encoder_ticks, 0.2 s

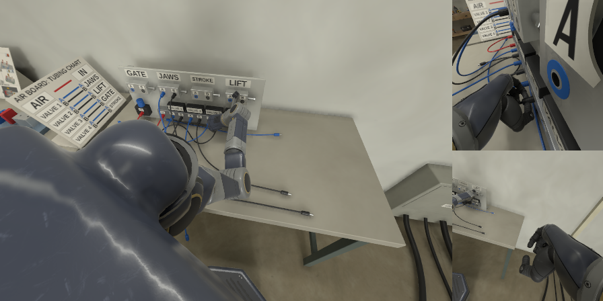R joints 85 85 -43 61 119 -109 -33, 380 -475 1271, 1 45 -89, 82 51 26, 10, tips 17 29 106, 18 64 108, 6 44 74, -10 40 66, -21 39 59. L joints 15 42 34 55 -62 -69 106, 491 612 899, 35 32 -88, 67 -74 0, 1, tips 16 -35 105, 18 -57 107, 7 -45 63, -10 -43 56, -22 -42 51. Torso joints 659. Base. Head 50 50. Camera 81 56 1516, 41 49 -76, 77 -64 0
3014,3012,1553,2747,3405,811,1676,10,17,29,106,18,64,108,6,44,74,-10,40,66,-21,39,59,2217,2531,2440,2671,1339,1266,3259,1,16,-35,105,18,-57,107,7,-45,63,-10,-43,56,-22,-42,51,659,0,0,2048,2617,2616

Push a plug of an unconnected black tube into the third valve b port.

3012,3012,1552,2750,3405,813,1679,9,17,30,106,18,64,108,6,44,74,-10,40,66,-22,40,59,2229,2548,2435,2644,1331,1278,3268,0,22,-54,94,24,-38,94,7,-45,63,-11,-43,56,-21,-41,51,659,0,0,2048,2615,2616
